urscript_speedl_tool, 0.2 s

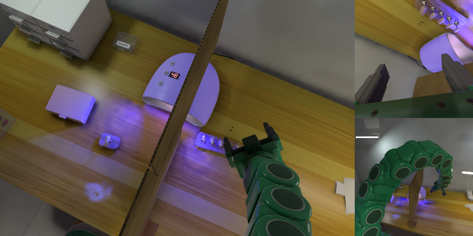R 170 728 170, 0 76 65, -92 26 -30, 91. Camera 1632, 0 96 29, 100 0 0

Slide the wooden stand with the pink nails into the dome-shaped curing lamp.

speedl(in_tool([0.130, 0.066, 0.135, -0.93, 0.10, -0.26]), a=5)
rq_move(8)
